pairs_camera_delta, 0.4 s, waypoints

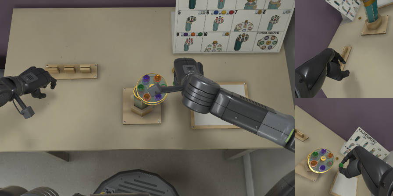R 87 -49 900, -7 31 95, -3 -95 30, 6, tips 15 31 124, 16 58 125, 7 45 63, -10 43 56, -22 42 51. L -333 -24 1017, -2 30 95, -65 72 -24, 13, tips 15 -27 125, 15 -67 125, 7 -44 74, -10 -40 66, -21 -39 60. Base. Camera 1091, 1 -31 -95

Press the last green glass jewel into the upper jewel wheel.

R: position x=-32 y=+8 z=+15 rotation rx=+0.0 ry=-0.2 rz=+0.8 grip=-6 thumb thumb_x=+2 thumb_y=+13 thumb_z=-4 index index_x=+2 index_y=-12 index_z=-4 middle middle_x=+0 middle_y=+0 middle_z=+0 ring ring_x=-1 ring_y=+0 ring_z=+0 little little_x=+0 little_y=+0 little_z=+0 | L: position x=+0 y=+0 z=+0 grip=-1 index index_x=+0 index_y=+1 index_z=+0 middle middle_x=+0 middle_y=+0 middle_z=+0 ring ring_x=+0 ring_y=+0 ring_z=+0 little little_x=+0 little_y=+0 little_z=+0 | base forward=+0 left=+0 turn_left=+0.0
